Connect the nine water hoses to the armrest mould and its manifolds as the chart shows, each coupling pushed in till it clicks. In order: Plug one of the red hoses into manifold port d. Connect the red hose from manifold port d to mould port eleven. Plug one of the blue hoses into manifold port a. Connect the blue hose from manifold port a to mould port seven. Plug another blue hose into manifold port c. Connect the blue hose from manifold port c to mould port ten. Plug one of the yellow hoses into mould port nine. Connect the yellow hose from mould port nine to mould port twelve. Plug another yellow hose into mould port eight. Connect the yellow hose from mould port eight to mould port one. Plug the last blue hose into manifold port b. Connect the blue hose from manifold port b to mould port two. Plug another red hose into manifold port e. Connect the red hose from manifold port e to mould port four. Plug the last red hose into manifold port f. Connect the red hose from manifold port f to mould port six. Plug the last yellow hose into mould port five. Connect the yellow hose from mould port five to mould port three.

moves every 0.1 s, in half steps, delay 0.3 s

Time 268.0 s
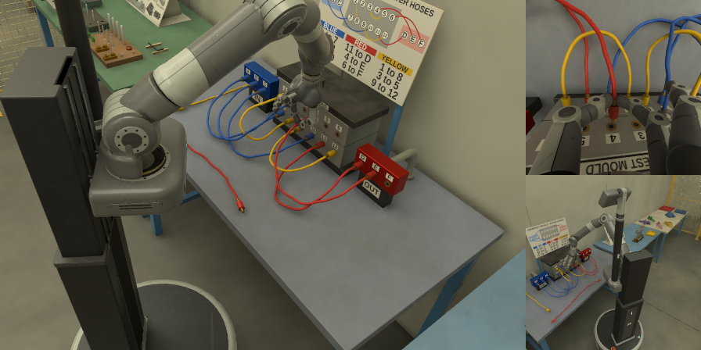C542 R542718556495599513442487580004t500487675i530594677m500514676r470598675e511593474

R508498505
R508500505
R508500505
R507498507502496497500
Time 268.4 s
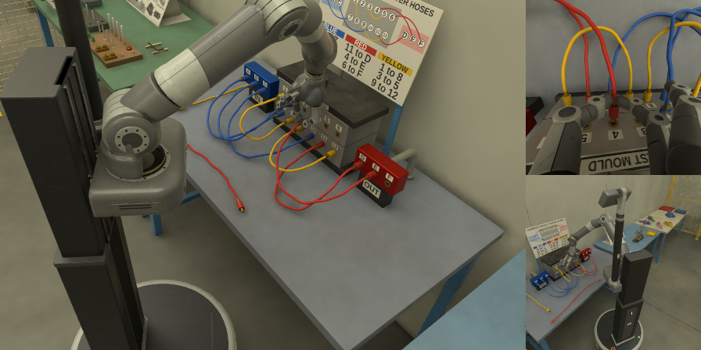C542 R544718557495599513444487582004t500487675i530594677m500514676r470598675e512594475

R507498507503494495500
R507498507503494495500
R511496509503494495500
R512496510505494496500
